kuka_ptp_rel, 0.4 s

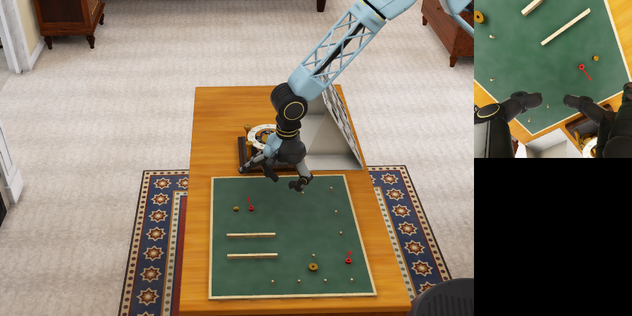R joints 5 46 20 97 -23 41 49, 747 108 129, 1 -1 -100, 93 -38 1, 35, tips 0 -30 157, 30 124 157, 0 28 160, -30 124 157. Torso joints 605. Camera 600 1388 1205, 17 -78 -61, -98 -21 -1

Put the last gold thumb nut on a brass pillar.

PTP_REL {A1 -2.52, A2 0.01, A3 2.54, A4 3.25, A5 -3.85, A6 -2.67, A7 -7.12}
GRIP(35.1)
